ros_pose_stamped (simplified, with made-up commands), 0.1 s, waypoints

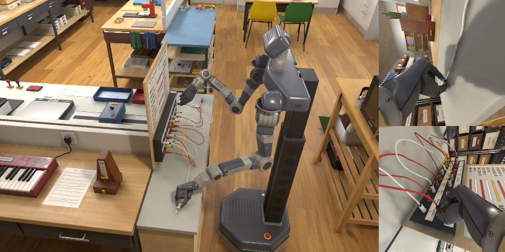R 554 -201 172, 71 -1 -71, 2 100 0, 2, tips 15 33 124, 16 57 125, 6 44 74, -10 40 66, -21 39 59. L 475 469 12, 24 67 -70, -97 22 -13, 1, tips 13 -36 124, 16 -59 125, 7 -45 63, -10 -43 56, -22 -42 51. Base. Camera 316 1390 1222, 9 -79 -61, -99 -11 -1
right_pose: {position: {x: 0.5537, y: -0.2014, z: 0.1724}, orientation: {x: 0.012, y: 0.924, z: -0.003, w: 0.382}}
right_gripper: {position: 0.0019}
right_thumb: {thumb_x: 0.0150, thumb_y: 0.0335, thumb_z: 0.1239}
right_index: {index_x: 0.0163, index_y: 0.0569, index_z: 0.1248}
right_middle: {middle_x: 0.0063, middle_y: 0.0437, middle_z: 0.0737}
right_ring: {ring_x: -0.0100, ring_y: 0.0403, ring_z: 0.0656}
right_little: {little_x: -0.0215, little_y: 0.0393, little_z: 0.0590}
left_pose: {position: {x: 0.4754, y: 0.4686, z: 0.0124}, orientation: {x: -0.593, y: 0.706, z: 0.192, w: 0.335}}
left_gripper: {position: 0.0008}
left_thumb: {thumb_x: 0.0126, thumb_y: -0.0361, thumb_z: 0.1238}
left_index: {index_x: 0.0159, index_y: -0.0585, index_z: 0.1251}
left_middle: {middle_x: 0.0067, middle_y: -0.0452, middle_z: 0.0626}
left_ring: {ring_x: -0.0101, ring_y: -0.0432, ring_z: 0.0559}
left_little: {little_x: -0.0220, little_y: -0.0418, little_z: 0.0512}
base: {forward: 0.0000, left: 0.0000, turn_left: 0.000}

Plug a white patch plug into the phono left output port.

right_pose: {position: {x: 0.5582, y: -0.2017, z: 0.1727}, orientation: {x: 0.012, y: 0.924, z: -0.003, w: 0.381}}
right_gripper: {position: 0.0000}
right_thumb: {thumb_x: 0.0182, thumb_y: 0.0625, thumb_z: 0.1116}
right_index: {index_x: 0.0210, index_y: 0.0305, index_z: 0.1116}
right_middle: {middle_x: 0.0063, middle_y: 0.0438, middle_z: 0.0691}
right_ring: {ring_x: -0.0099, ring_y: 0.0403, ring_z: 0.0613}
right_little: {little_x: -0.0205, little_y: 0.0393, little_z: 0.0560}
left_pose: {position: {x: 0.4759, y: 0.4682, z: 0.0103}, orientation: {x: -0.590, y: 0.708, z: 0.197, w: 0.334}}
left_gripper: {position: 0.0000}
left_thumb: {thumb_x: 0.0167, thumb_y: -0.0528, thumb_z: 0.1174}
left_index: {index_x: 0.0189, index_y: -0.0416, index_z: 0.1191}
left_middle: {middle_x: 0.0067, middle_y: -0.0452, middle_z: 0.0625}
left_ring: {ring_x: -0.0102, ring_y: -0.0435, ring_z: 0.0557}
left_little: {little_x: -0.0216, little_y: -0.0419, little_z: 0.0513}
base: {forward: 0.0001, left: -0.0001, turn_left: 0.000}
